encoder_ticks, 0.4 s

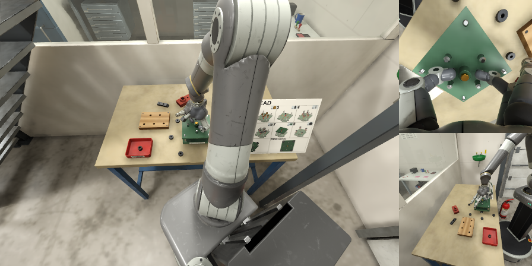R joints 48 19 23 127 -20 38 -38, 443 -187 105, 6 0 -100, 98 18 6, 37, tips 0 -31 157, 30 119 162, 0 29 160, -30 119 162. Torso joints 817. Base. Head -36 55. Camera -2 114 795, 46 -34 -82, -59 -81 0
2596,2261,2312,3497,1817,2483,1621,37,0,-31,157,30,119,162,0,29,160,-30,119,162,817,0,0,2048,1638,2674

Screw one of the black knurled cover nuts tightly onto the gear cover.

2608,2228,2324,3489,1830,2528,1587,36,0,-31,158,30,124,157,0,28,160,-30,125,157,817,0,0,2048,1638,2674
